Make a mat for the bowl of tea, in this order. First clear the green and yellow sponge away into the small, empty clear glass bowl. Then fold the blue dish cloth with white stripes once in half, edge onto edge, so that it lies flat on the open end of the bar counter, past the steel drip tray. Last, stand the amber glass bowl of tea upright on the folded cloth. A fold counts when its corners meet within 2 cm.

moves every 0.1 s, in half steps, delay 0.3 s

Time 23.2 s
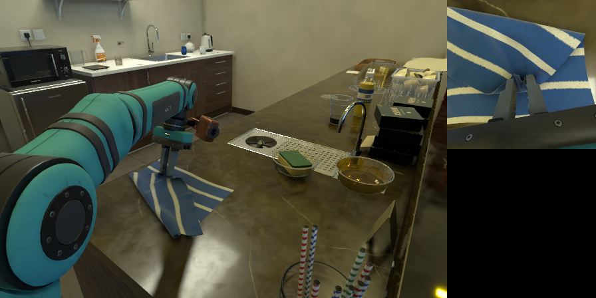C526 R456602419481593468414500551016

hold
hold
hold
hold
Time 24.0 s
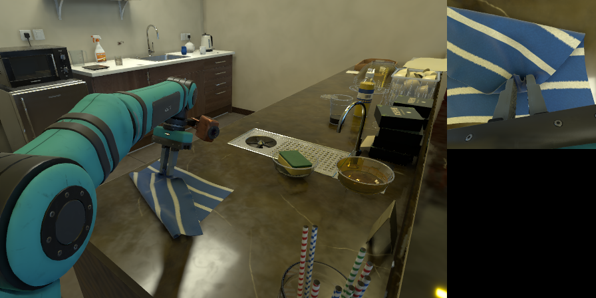C526 R456602419481593468414500551016

hold
hold
hold
hold
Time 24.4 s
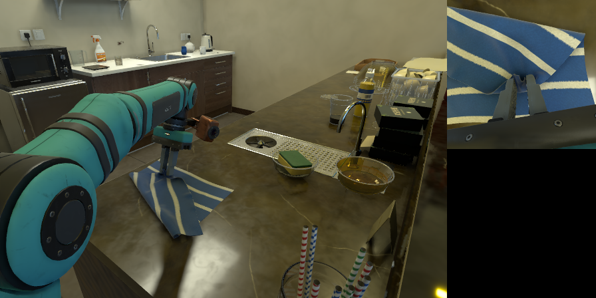C526 R456602419481593468414500551016

hold
hold
hold
hold
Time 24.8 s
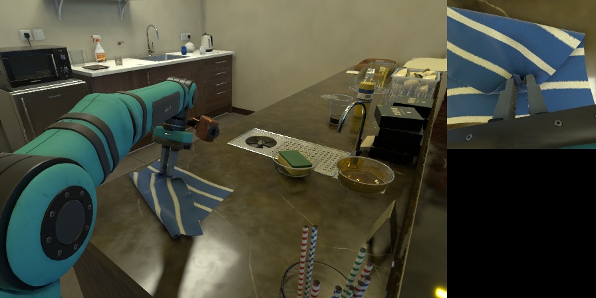C526 R456602419481593468414500551016

hold
hold
hold
hold
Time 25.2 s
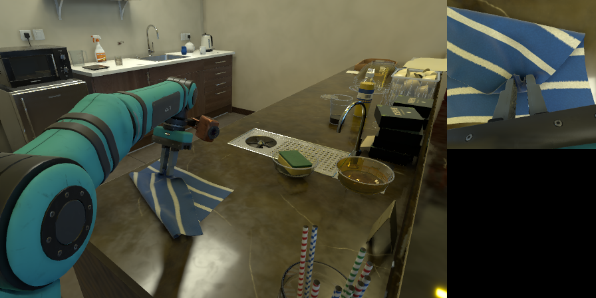C526 R456602419481593468414500551016

hold
hold
hold
hold
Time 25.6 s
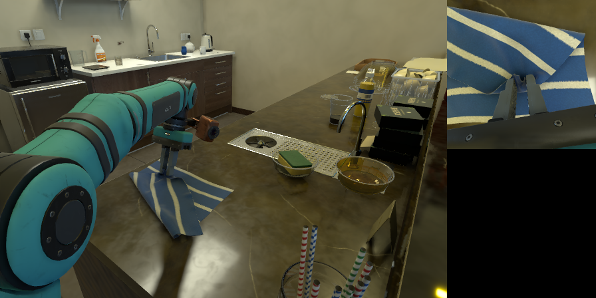C526 R456602419481593468414500551016

hold
hold
hold
hold
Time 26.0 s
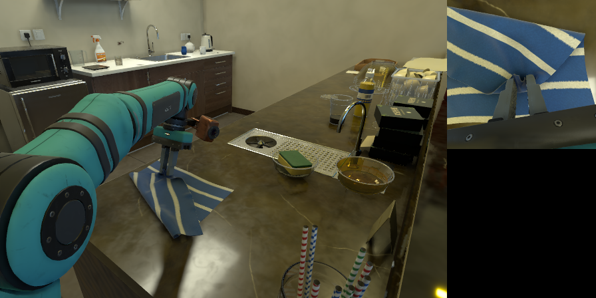C526 R456602419481593468414500551016

hold
hold
hold
hold
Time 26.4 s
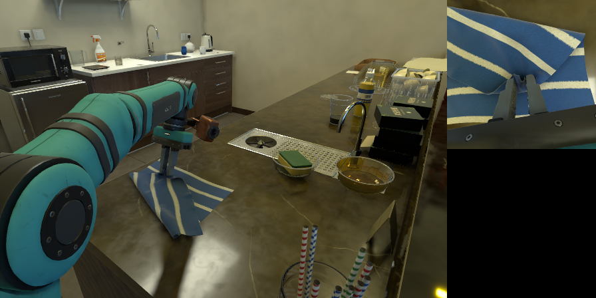C526 R456602419481593468414500551016

hold
hold
hold
hold
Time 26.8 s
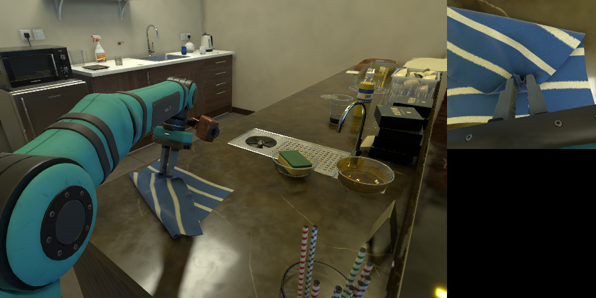C526 R456602419481593468414500551016

hold
hold
hold
hold
